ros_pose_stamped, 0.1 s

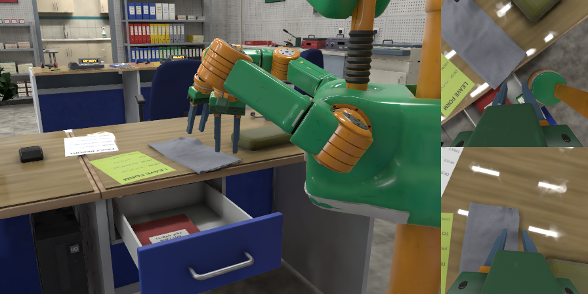R 502 -306 187, 30 -21 -93, -59 -80 -1, 32. L 339 -99 201, 11 -23 -97, -97 -24 -5, 31. Camera 67 771 476, 30 -91 -29, -95 -31 -1
right_pose: {position: {x: 0.5017, y: -0.3061, z: 0.1869}, orientation: {x: 0.932, y: -0.309, z: 0.180, w: 0.053}}
right_gripper: {position: 0.0320}
left_pose: {position: {x: 0.3385, y: -0.0991, z: 0.2007}, orientation: {x: 0.778, y: -0.614, z: 0.115, w: 0.059}}
left_gripper: {position: 0.0308}

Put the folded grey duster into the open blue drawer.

right_pose: {position: {x: 0.5015, y: -0.3047, z: 0.1836}, orientation: {x: 0.936, y: -0.310, z: 0.159, w: 0.046}}
left_pose: {position: {x: 0.3447, y: -0.1446, z: 0.1928}, orientation: {x: 0.828, y: -0.515, z: 0.201, w: 0.095}}
